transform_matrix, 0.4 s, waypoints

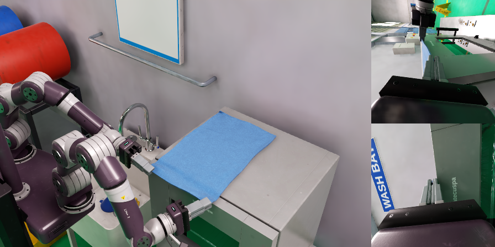R 245 -618 1426, 94 -34 8, 7 -3 -100, 3. L 243 -377 1423, 4 -97 -25, 12 25 -96, 4. Camera -392 -1087 2308, 61 53 -59, 65 -76 -1
right matrix: -0.337 0.072 0.939 0.245 -0.942 -0.032 -0.335 -0.618 0.006 -0.997 0.078 1.426; gripper: 0.003
left matrix: -0.992 0.123 0.035 0.243 -0.004 0.250 -0.968 -0.377 -0.128 -0.961 -0.247 1.423; gripper: 0.004

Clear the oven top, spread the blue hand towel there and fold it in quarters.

right matrix: -0.323 -0.074 0.943 0.245 -0.946 0.020 -0.323 -0.614 0.005 -0.997 -0.077 1.490; gripper: 0.006
left matrix: -0.939 -0.342 0.046 0.243 -0.123 0.209 -0.970 -0.375 0.322 -0.916 -0.238 1.485; gripper: 0.006
